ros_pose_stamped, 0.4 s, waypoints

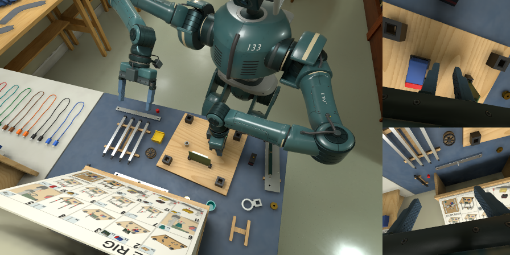R 460 -199 264, 64 10 -77, -16 99 -1, 99. L 376 99 69, 5 14 -99, 97 23 8, 26. Base. Camera 697 226 805, -40 -33 -86, -55 83 -6
right_pose: {position: {x: 0.4603, y: -0.1990, z: 0.2643}, orientation: {x: -0.076, y: 0.937, z: 0.025, w: 0.341}}
right_gripper: {position: 0.0987}
left_pose: {position: {x: 0.3765, y: 0.0991, z: 0.0691}, orientation: {x: -0.616, y: -0.785, z: -0.070, w: 0.022}}
left_gripper: {position: 0.0260}
base: {forward: 0.0000, left: 0.0000, turn_left: 0.000}

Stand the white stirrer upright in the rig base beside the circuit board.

right_pose: {position: {x: 0.4602, y: -0.1992, z: 0.2643}, orientation: {x: -0.069, y: 0.936, z: 0.027, w: 0.344}}
left_pose: {position: {x: 0.4514, y: 0.1812, z: 0.0695}, orientation: {x: -0.554, y: -0.825, z: -0.026, w: -0.111}}
base: {forward: -0.0001, left: 0.0000, turn_left: 0.000}
